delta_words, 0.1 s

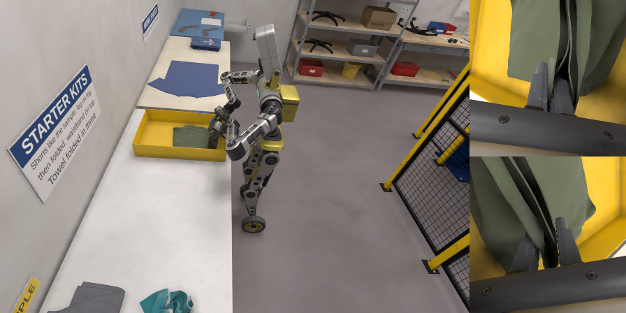R -37 1053 1426, -65 75 -14, -76 -65 0, 20. L -35 1052 1313, -60 69 41, 76 66 1, 4. Base. Camera 2010, 7 68 73, 99 -11 0

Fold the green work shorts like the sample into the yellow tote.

R left 2 down 2 L right 0 open 1 B500500500
